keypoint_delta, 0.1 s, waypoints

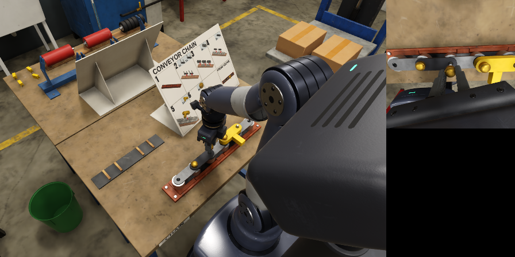R 59 749 548, 0 100 0, 52 0 85, 23. Base. Camera 858, 0 77 64, 100 0 0

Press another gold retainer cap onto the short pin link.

R500505500513500518490500480 B500500500
